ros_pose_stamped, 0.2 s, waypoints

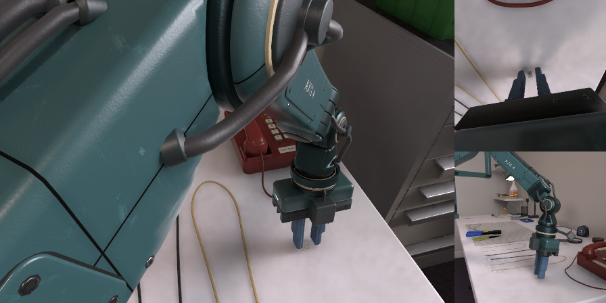R 551 -15 20, -11 -11 -99, 70 -71 0, 22. Camera 238 -65 489, 62 41 -67, 53 -85 -3
pose: {position: {x: 0.5509, y: -0.0153, z: 0.0202}, orientation: {x: 0.923, y: 0.377, z: -0.073, w: 0.032}}
gripper: {position: 0.0216}

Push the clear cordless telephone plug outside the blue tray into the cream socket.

pose: {position: {x: 0.5498, y: -0.0156, z: 0.0223}, orientation: {x: 0.926, y: 0.378, z: 0.014, w: -0.003}}
